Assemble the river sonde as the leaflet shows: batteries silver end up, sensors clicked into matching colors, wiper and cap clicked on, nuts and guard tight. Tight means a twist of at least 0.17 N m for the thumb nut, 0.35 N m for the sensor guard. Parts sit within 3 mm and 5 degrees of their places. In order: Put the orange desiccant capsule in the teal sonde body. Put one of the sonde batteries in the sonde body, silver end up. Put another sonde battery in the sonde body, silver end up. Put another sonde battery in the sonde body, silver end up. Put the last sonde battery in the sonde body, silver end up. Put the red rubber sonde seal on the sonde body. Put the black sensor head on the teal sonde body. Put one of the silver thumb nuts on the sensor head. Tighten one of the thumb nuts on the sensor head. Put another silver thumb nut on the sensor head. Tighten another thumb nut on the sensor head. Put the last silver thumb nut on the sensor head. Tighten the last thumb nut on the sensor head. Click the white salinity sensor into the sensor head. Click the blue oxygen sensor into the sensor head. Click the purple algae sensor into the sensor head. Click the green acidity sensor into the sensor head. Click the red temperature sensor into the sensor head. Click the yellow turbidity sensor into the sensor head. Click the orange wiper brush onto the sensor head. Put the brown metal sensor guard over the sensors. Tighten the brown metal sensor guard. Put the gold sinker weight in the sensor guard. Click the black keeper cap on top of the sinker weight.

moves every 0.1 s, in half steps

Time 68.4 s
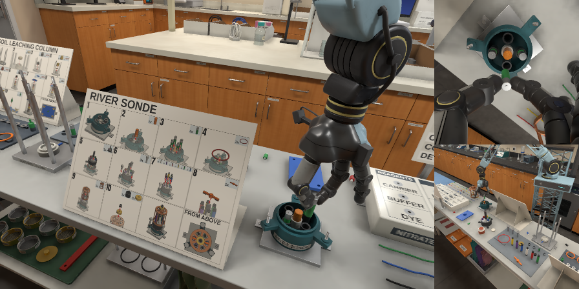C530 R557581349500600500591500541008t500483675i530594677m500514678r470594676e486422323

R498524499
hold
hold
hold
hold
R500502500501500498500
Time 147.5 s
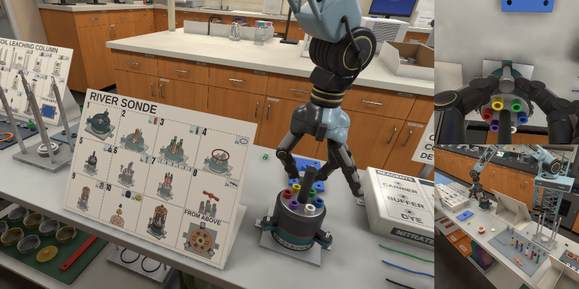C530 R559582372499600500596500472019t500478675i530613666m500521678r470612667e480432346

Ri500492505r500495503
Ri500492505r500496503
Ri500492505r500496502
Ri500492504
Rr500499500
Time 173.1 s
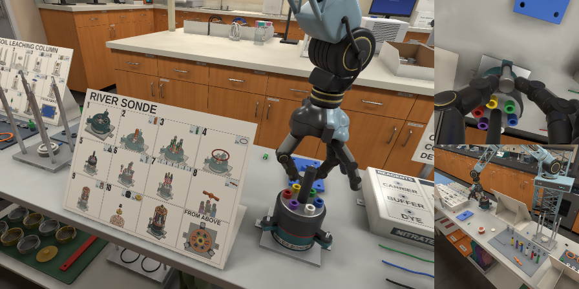C530 R559583372500600500600500494019t500478675i530608670m500520678r470608669e480432346

R500498500500586500500i500492505r500492504
R500498500500586500500r500491504
R500498500500578500500
R499498502500548500500
hold
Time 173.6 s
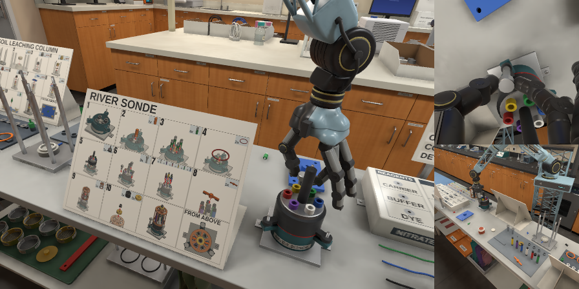C530 R559583372500600500570500428018t500478675i530599675m500519678r470596675e475435354

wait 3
Rt500508497m500486495
Rt500502499m500496499
Rt500499500m500501500
hold
Rt500499500
Rt500499500m500500499
Rt500497500i500502499m500502499r500502499
hold
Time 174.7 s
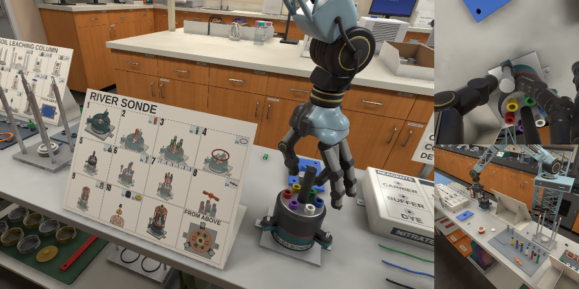C530 R559582372500600500568500427024t500475675i530599675m500523678r470596675e475435354

Rt500499500m500502500
Rt500499500i500507496r500509496
R499500497500492500500i500513492r500518490
R499500497500462500500t500499501i500513491r500519488
R500500500500432500500t500499501i500510492m500501501r500516489
R500500500500416500500i500509493r500510492
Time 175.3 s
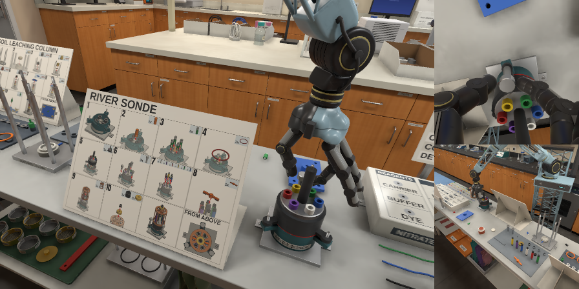C530 R559582372500600500585500447029t500473676i530614666m500525678r470617663e477434351

R500500500500414500500t500499500i500510492r500507495
R498498499500416500500r500504497
R500498500500416500500i500504496r500502498
R500498500500414500500
R500500500500422500500r500502498
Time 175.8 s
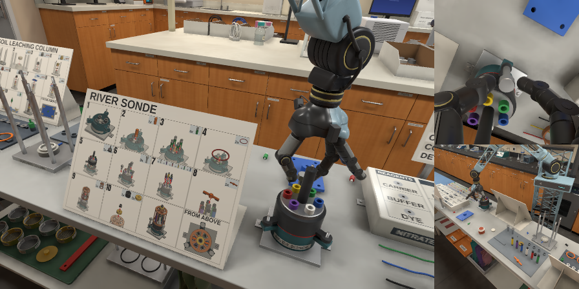C530 R559582372500600499599500515030t500472676i530623658m500526678r470623659e482431342

R500500500499454502500
hold
hold
hold
Rt500502500m500497500r500502498
Rt500506500m500494500
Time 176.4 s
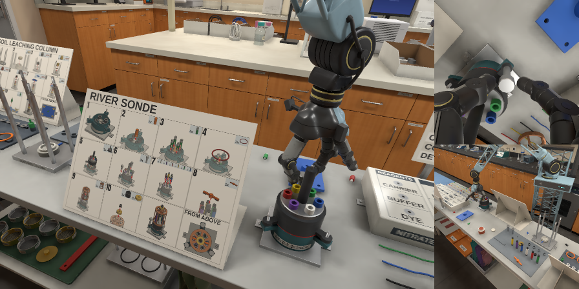C530 R559582373500600499591501542030t500472676i530624657m500525678r470623659e484431339

Rt500505500
Rt500505500m500494500
Rt500501500m500497499
Rt500506498i500497503m500490496r500500499
Rt500511496i500494505m500482493r500497503
Rt500513495i500493506m500479491r500493505
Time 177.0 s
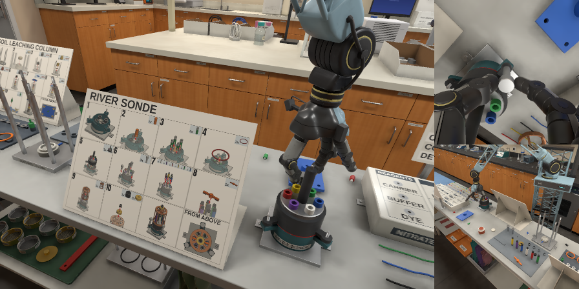C530 R559582373500600499591501542020t500477676i530622659m500520678r470619662e484431339

R498498499500506500500i500492506r500493505
R498498499501536498500t500513495i500492506m500479491r500492506
R498498499501568498500i500492505r500492505
R498498499500584500500i500492505m500479492r500492505e482506527
R498498499500586500500i500492505r500494504
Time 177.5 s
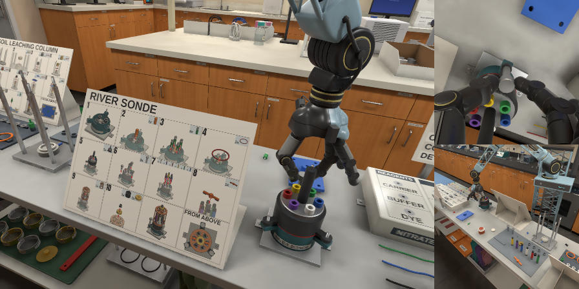C530 R559583373500600500599500510019t500478675i530611667m500520678r470608670e481432344

R498498499500586500500i500492505r500493504
R498498499500586500500i500492505r500495503
R498498499500586500500i500491504r500497501
R498498499500578500500i500492504r500498501
R498498499500546500500
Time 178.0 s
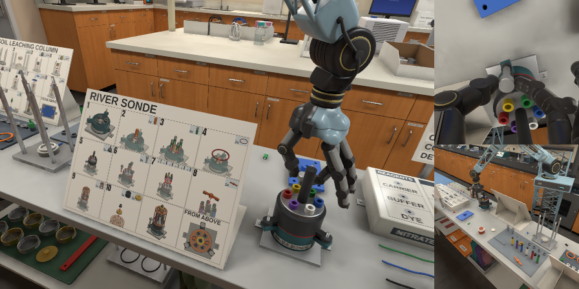C530 R559583372500600500573500432019t500478675i530597675m500520678r470600674e476434352

R498498499500516500500r500497501
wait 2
Rt500509497m500485494r500499501
Rt500503499m500495498r500501500
Rt500499500m500501500
hold
Rt500499500
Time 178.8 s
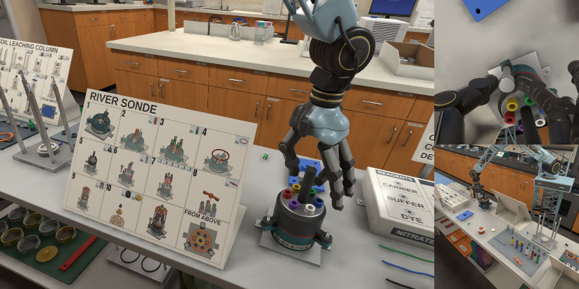C530 R559582372500600500568500427022t500477676i530594676m500522678r470598675e475435353

Rt500499500m500500499
Rt500496500m500503500
Rt500496500
Rt500498500
Ri500515492m500502500r500513492
R500500500500492500500i500520489r500519488
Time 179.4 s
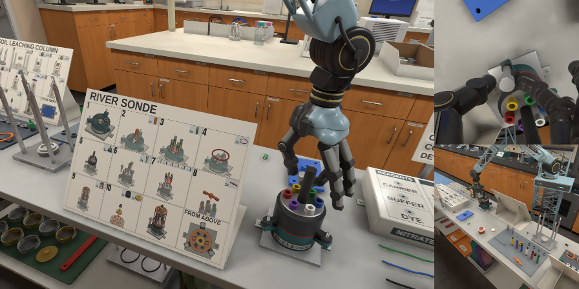C530 R558582372500600500568500427029t500473676i530595676m500525678r470598675e475435353

R500500500500462500500i500523486r500519487
R500500500500432500500i500515489r500514490
R501500498500416500500t500499500i500510492r500509493
R500500500500414500500r500505496
R500500500500414500500i500503497r500502498
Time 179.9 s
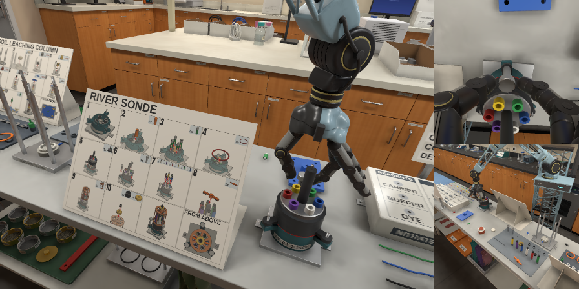C530 R559583372500600500595500468030t500473676i530623659m500526678r470623658e479433347

R501498498500414500500
R501498498500416500500i500501499
R500500500500424500500r500503497
R497500501499454502500
R498500499499484502500
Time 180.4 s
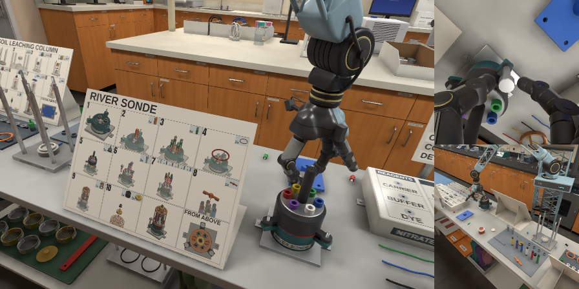C530 R559582372500600499591500542031t500472676i530625657m500526678r470622659e484431339

hold
R500500500
Rt500502500m500497500r500502498
Rt500505500m500494500
Rt500509500
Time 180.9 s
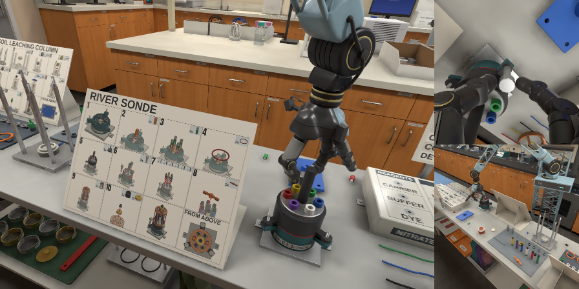C530 R559582372500600499591501542024t500475676i530625657m500523678r470621660e484431338

Rt500505500m500494500r500503497
Rt500501500m500498499
Rt500504498i500498502m500490496r500502498
Rt500510496i500493506m500483493r500499501
Rt500513495m500478491r500495504
R500500500500508500500i500492506r500493506
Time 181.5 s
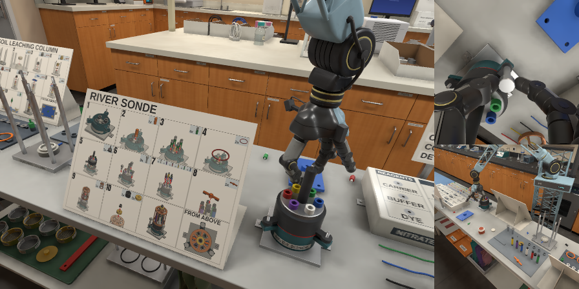C530 R559583372500600499591501542019t500478675i530619662m500520678r470618663e484431339

R500498500500538500500i500492506r500492506
R498498499501568498500i500492506r500493505
R500500500501584498500i500492505
R500498500500586500500i500492505r500499501
R500498500500586500500i500492505
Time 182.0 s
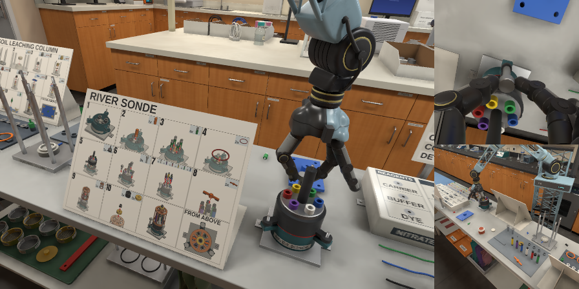C530 R559583372500600500599500486019t500478675i530607670m500520678r470607671e480432345

R498500499500586500500i500492505
R498498499500586500500
R500498500500576500500
R498498499498546499500
R498498499
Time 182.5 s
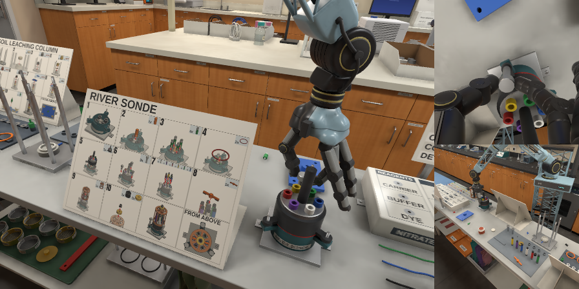C530 R559583372500600500569500427019t500478675i530599675m500520678r470608670e475435353

R500498500500502500500
hold
Rt500509497m500486495
Rt500503499m500496499
R497498501t500499500m500501500
hold
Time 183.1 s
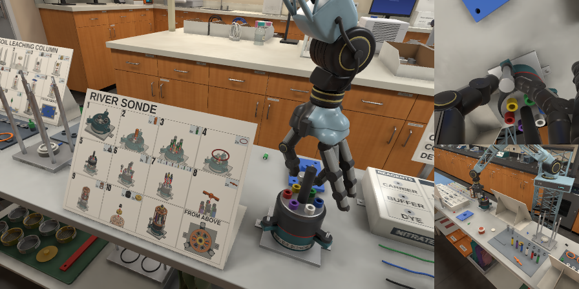C530 R558582372500600500568500427021t500477676i530599675m500522678r470608670e475435354

Rt500499500
R500500500t500499500m500500499
Rt500496500m500502500
Rt500497500m500502500
Rm500502500
Ri500510494r500507495
R500500500500492500500t500499500i500518489r500509494
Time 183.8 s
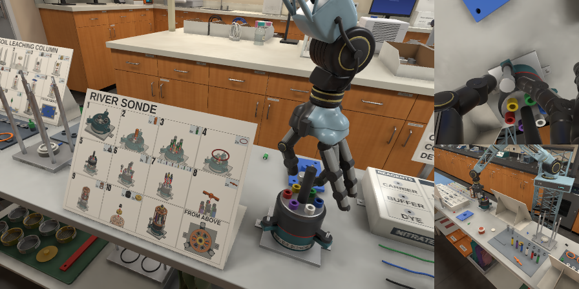C530 R558582372500600500568500427028t500473676i530601674m500525678r470610669e475435354

R500500500500462500500i500518487r500508494
R500500500500430500500i500512491r500506495
R501500498500416500500i500509493r500505496
R499500497500414500500i500506495r500505496
R498500499500414500500i500504497r500505496
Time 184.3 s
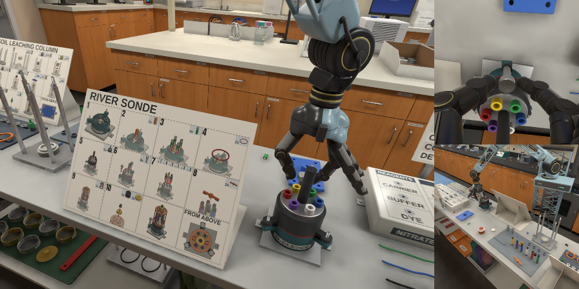C530 R558583372500600499599500484029t500473676i530623659m500525678r470619662e479433347

R500498500500414500500r500505495
R500498500502416501500r500505496
R500500500502424501500r500505496
R501500498500454500500
Rr500503497
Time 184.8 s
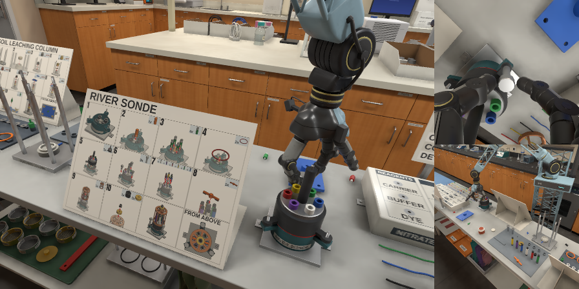C530 R559583372500600500591500542029t500473676i530624657m500525678r470624658e484431338

Rr500501499
R498500499499500502500
hold
R500500500500500500500
Rt500502500m500498500
Rt500505500m500495500
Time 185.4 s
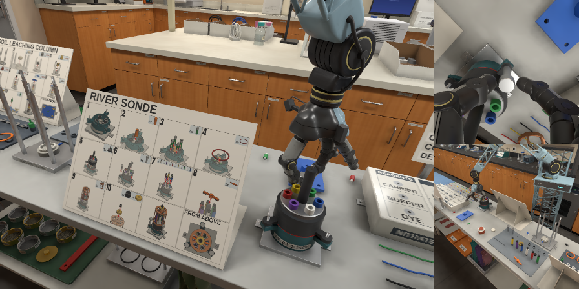C530 R559583372500600500591500542028t500473676i530624657m500524678r470625657e484431338

hold
Rt500505500m500495500
Rt500501500m500499500
Rt500505498i500498501m500492497r500497502
Rt500510496i500495505m500484493r500493506
Rt500513495i500493506m500479491r500493506
R500498500500508500500i500492506m500480492r500492506
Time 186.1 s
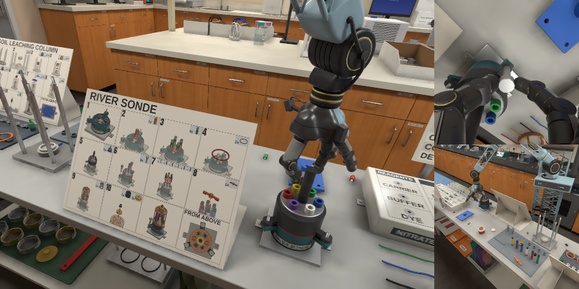C530 R559583372500600500591500542019t500478675i530621660m500520677r470621660e484431338

R498498499500538500500i500492506r500492506
R498498499500570500500i500492506r500492506
R498498499500584500500i500492505r500492505
R499498502500586500500i500492505r500492505
R499498502500586500500i500492505r500492505
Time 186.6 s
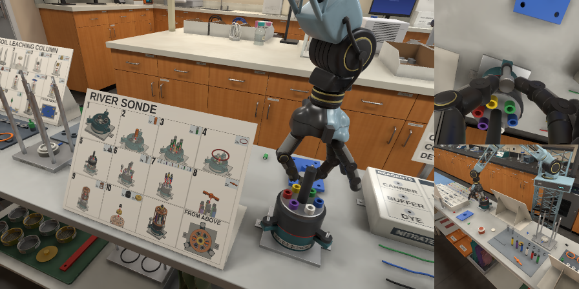C530 R559583372499600500599500486018t500478675i530607670m500520677r470607670e480432345

R499498502500586500500i500492505r500492505
R497498501498586499500r500493504
R497498501498578499500
R499498502500546500500
R500498500500516500500
